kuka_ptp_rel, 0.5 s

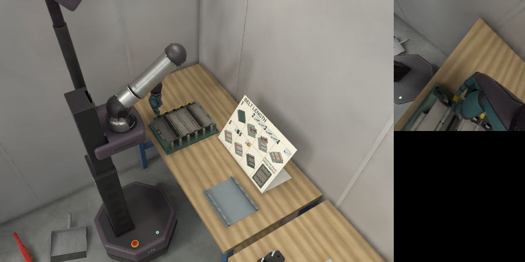R joints 3 56 44 124 -78 31 9, 304 176 70, 0 -53 -85, -1 85 -53, 10, tips 15 28 125, 16 63 125, 7 44 74, -10 40 66, -21 39 59. Torso joints 826. Base. Camera -173 -1131 1488, 32 57 -75, 87 -49 1

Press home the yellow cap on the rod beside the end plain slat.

PTP_REL {A1 0.70, A2 -0.14, A3 -0.70, A4 0.54, A5 -0.70, A6 -0.74, A7 -0.20}
GRIP(0.0)
SET_thumb({thumb_x 0.4, thumb_y 2.5, thumb_z -0.6})
